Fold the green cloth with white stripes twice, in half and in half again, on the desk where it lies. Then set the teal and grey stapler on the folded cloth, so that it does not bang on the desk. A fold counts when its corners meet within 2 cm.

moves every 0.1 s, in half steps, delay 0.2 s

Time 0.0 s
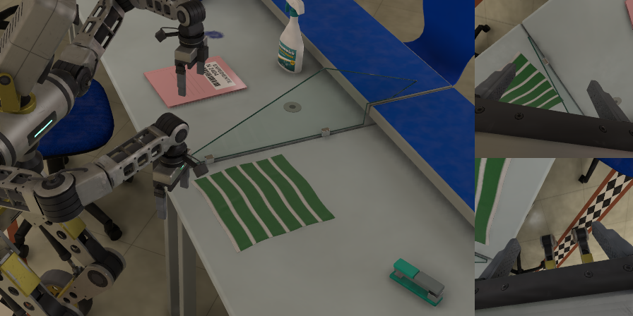C539 R470794566500600500462500408110e416749519 L476774666500600500538500593110e425732716

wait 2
L504502502498498498500
L510502507496494496500
L517504513492492494500
L525506518489490491500
L531510520487486489500e491532519
L537514522485482487500e491536519
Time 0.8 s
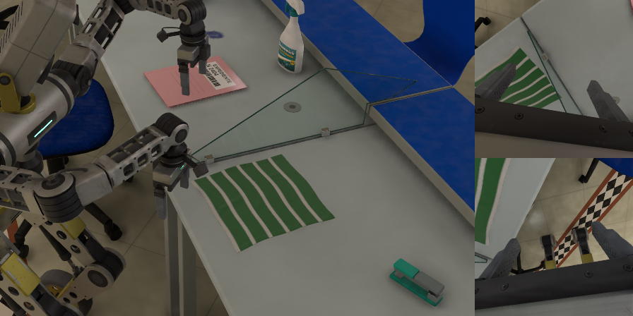C539 R470794566500600500462500408110e416749519 L480775669505600495533504594110e424736718

L541518521483482485500e495550522
L547524519479482485500e501562520
L553526515477482485500e505568516
L560530508477480485500
L564534498477482485500
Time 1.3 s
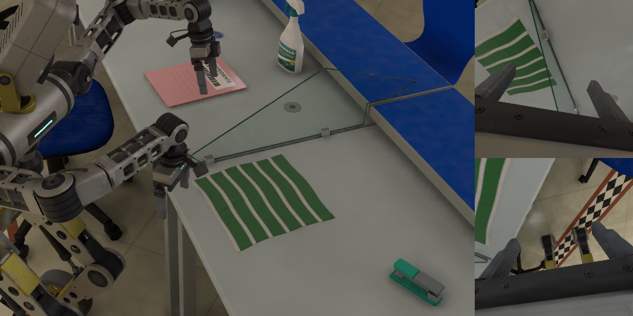C539 R470794566500600500462500408110e416749519 L491781674520596479518518597110e424750724

L569536484477484483500e528580496
Re500500500 L574534467477488483500e539584484
L578530447477492483500e548578473
L581518423479494481500e559566460
L580512405481498481500e561560450
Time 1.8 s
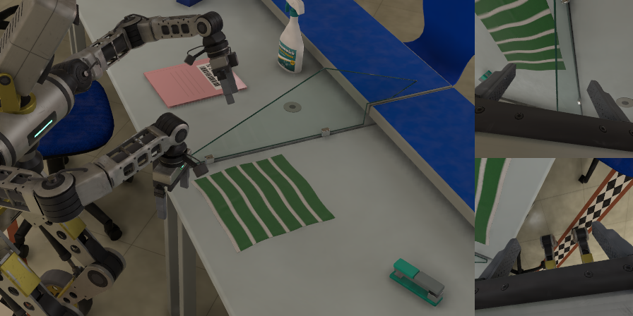C539 R470793566500600500462500408110e416749519 L510789667537585462510537592110e432771721

L577498389483500479500e566546440
L570490374487502477500e568530432
L559482365493504480500e569514424
L549482363499504482500e569498416
L539486366507502486500e564488412
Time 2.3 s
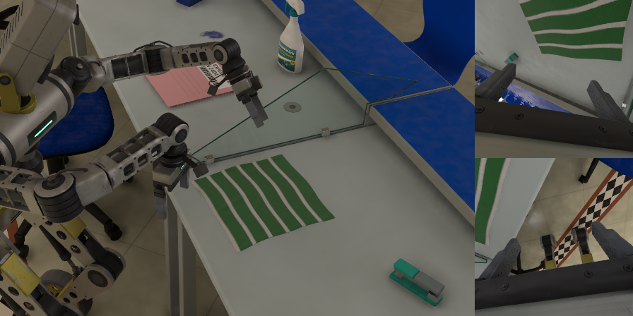C539 R470794566500600500462500408110e416749519 L529789637550572452518546587110e451782703

L530496380515498491500e556476413
L522504401520492493500e547466417
L519508425524486494500e537462424
L518506445526484494500e529460430
L519500461527482492500e520460437
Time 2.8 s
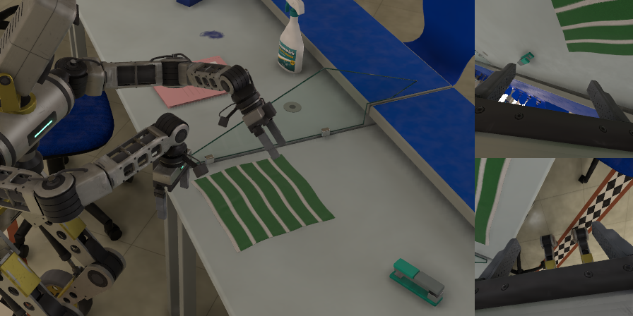C539 R470794566500600500462500408110e416749519 L537788607558573465518531593110e465774680

L518492473525480488500e516458443
L517484481523480485500e511458449
L517476487521482483500e507458452
L515470491519484483500e503462460
L512470495517486483500e500470468
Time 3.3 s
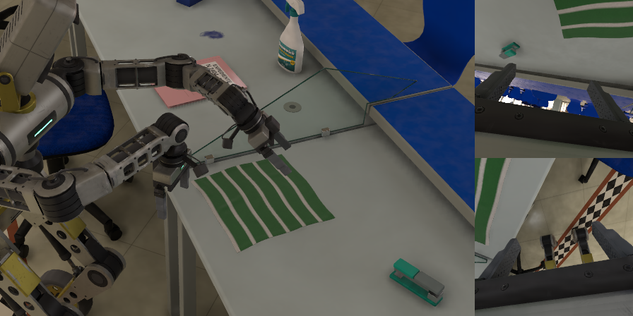C539 R470794566500600500462500408110e416748519 L542785599570571492503507600110e469763665

L510470497513488485500e500474472
L508476499509490489500e499482478
L506484498507494490500e499488486
L504490500502496494500e498494496
Le500496496
